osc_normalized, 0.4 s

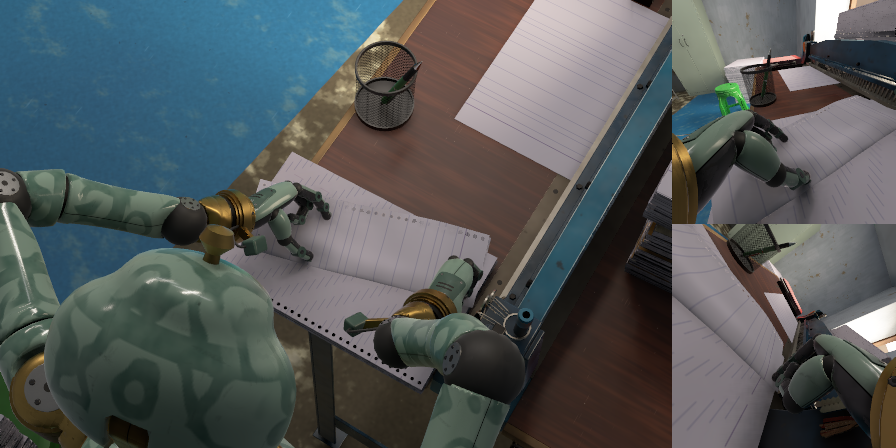R 463 -63 34, 27 -21 -94, 96 9 26, 0, tips 18 37 67, 15 40 104, 5 36 62. L 437 140 33, 11 -61 -78, -99 -17 0, 32, tips 15 -8 105, 14 -68 106, 5 -37 61. Camera -34 -206 1309, 35 23 -91, 54 -84 -1

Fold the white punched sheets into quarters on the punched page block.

[-0.063, 0.075, 0.087, 0.101, 0.012, 0.064, 1.00, 0.000, 0.000, 0.000, 0.000, 0.000, 0.000, 0.000, 0.000, 0.000, 0.002, 0.001, -0.001, 0.000, 0.000, 0.000, 0.22, 0.000, 0.000, 0.000, 0.000, 0.000, 0.000, 0.000, 0.000, 0.000]
